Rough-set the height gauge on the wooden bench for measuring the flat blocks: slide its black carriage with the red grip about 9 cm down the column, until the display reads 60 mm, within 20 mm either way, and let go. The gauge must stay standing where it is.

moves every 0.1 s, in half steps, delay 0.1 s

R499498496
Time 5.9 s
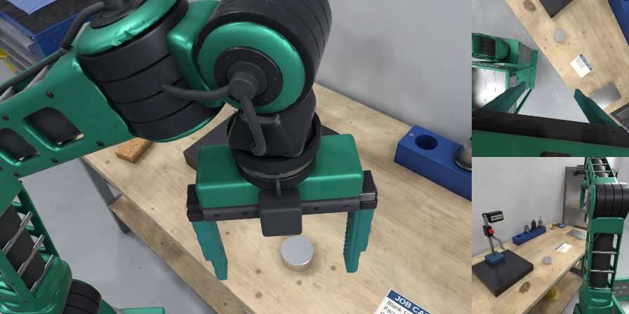C546 R503605307501600500600499499128e412574326

R499500510500502500500
R496500531502506498500
R492502560501512496500
R489506584503516496500
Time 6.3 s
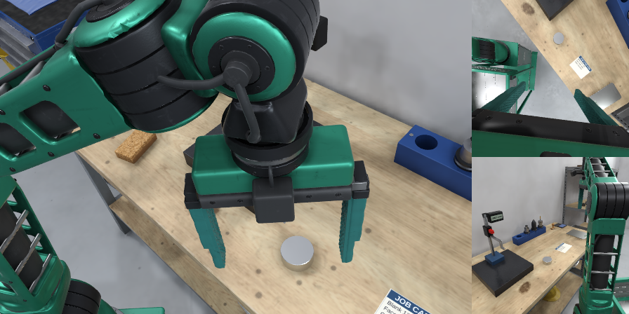C546 R502605312502600500600498495128e410573326

R490508602503516494500
R490506604503516492500
R488502603505516491500
R490504606505516489500
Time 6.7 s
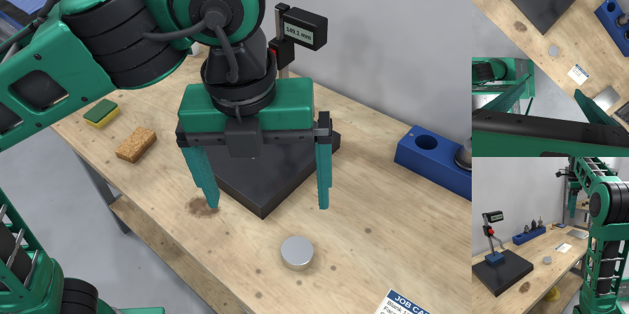C546 R499607334507600501598493483128e400572328

R492508606505516489500
R492512606507516489500
R492510606508514487500
R488504607510514487500
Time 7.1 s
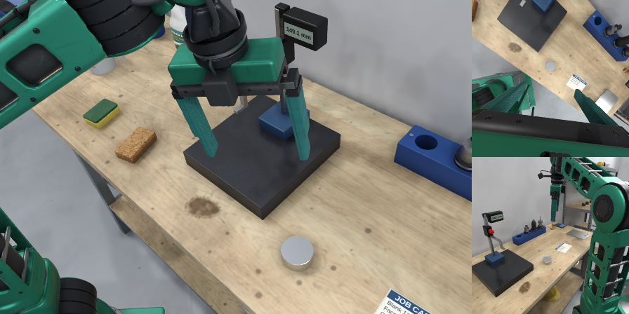C546 R496609358515599503594486470128e393572328

R488504605513514488500
R488508607515514488500
R488510609514512486500
R491516610516512488500
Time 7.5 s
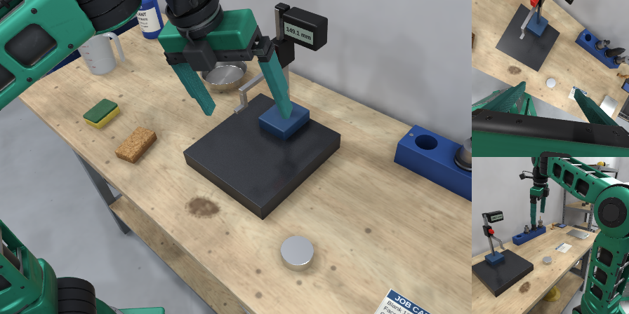C546 R493610382525596509589480459128e389572329

R495518610521514489500
R498518607523514491500
R500516607523512493500
R504516604523512493500
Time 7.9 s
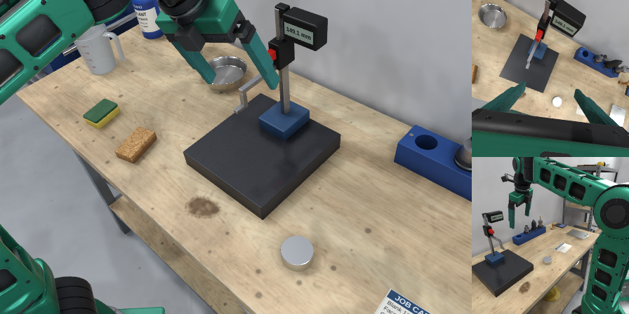C546 R492614407533592518583481447128e389572329

R508520606525514495500
R514526607528514496500
R524528600528514498500
R530530589526514500500
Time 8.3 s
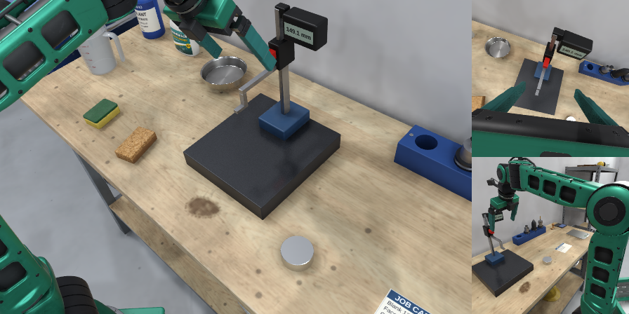C546 R493619430539587531576489436128e394572332

R529526569524512501500
R524520543518510500500
R517510522
R511504505504502499500
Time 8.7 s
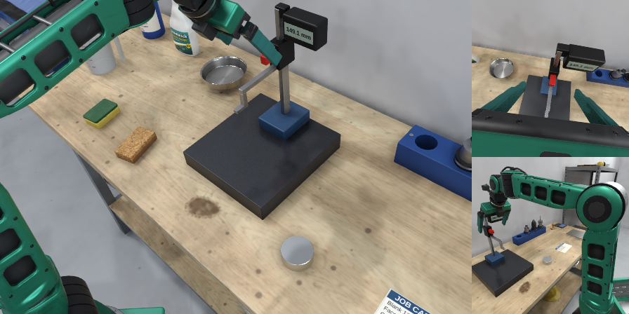C546 R498625444541582539570499429128e400573336

hold
hold
hold
hold
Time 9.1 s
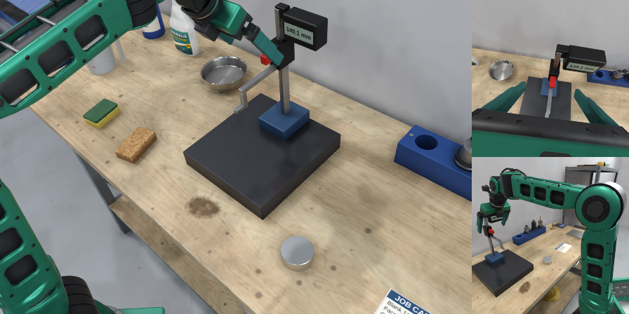C546 R498625445541582540570500428128e401573336

hold
R503496494
R503496492
hold
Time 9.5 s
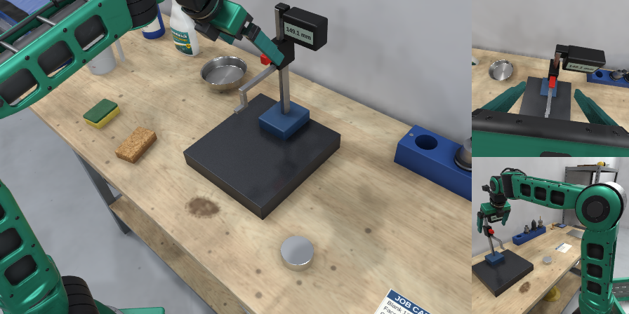C546 R498625444541582540570500428128e401573336

hold
R504500497500500500460
R512512502500500500460
R521528507502500500460
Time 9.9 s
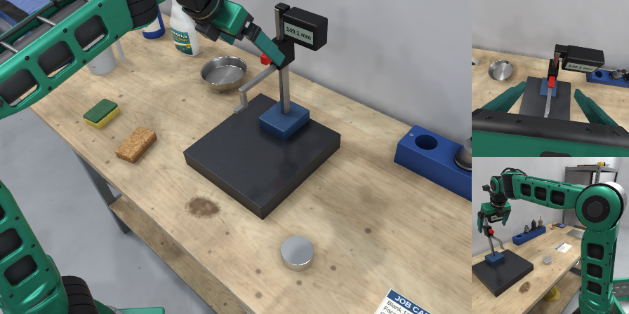C546 R499625444541582540570500428128e401573336

R526538513
R526540517500500500460
R520532515500500500460
R513520510500500500483
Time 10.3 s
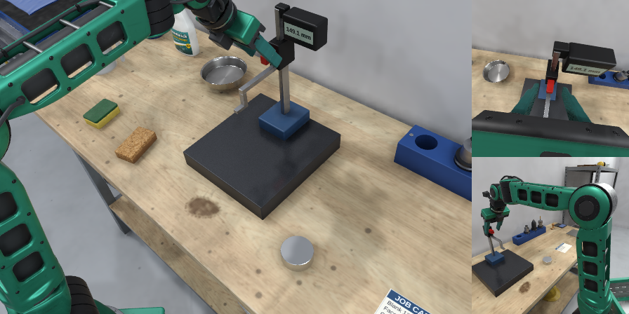C546 R504633448541582540570500428049e406573339

R504508501
R502502498
R499498496502500500500
R502498498502500500460
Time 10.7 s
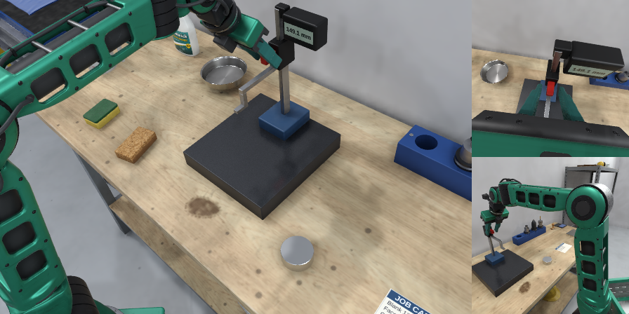C546 R505635449541582540570500428044e408574341

R501498496500500500460
R501498496500500500482
hold
hold
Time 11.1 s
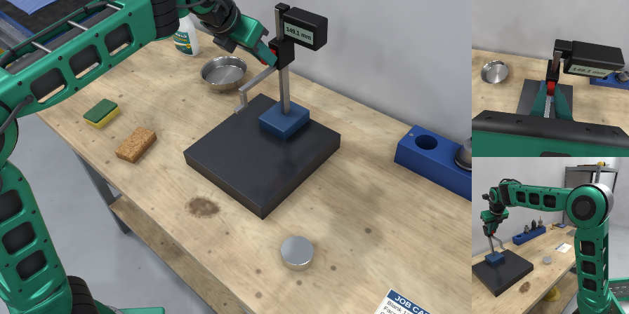C546 R505635449541582540570500428018e408574341

hold
hold
hold
hold
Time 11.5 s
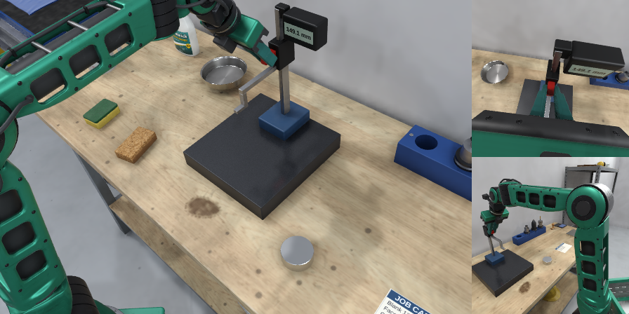C546 R505635449541582540570500428018e408574341

R499508496
R500520498
R500536498
R500546500
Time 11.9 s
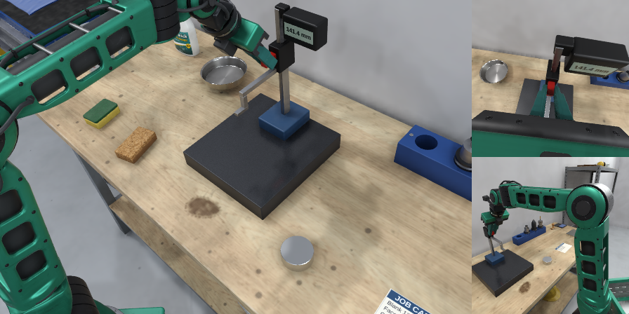C546 R505638449541582540570500428018e408574341

R500552500
R502554502
R502554500
R502552500
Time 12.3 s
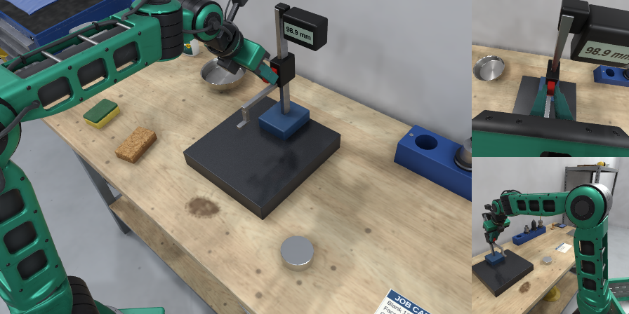C546 R505649449542581540570500428018e408574341

R502540500
R500526500
R500512500
R500504500
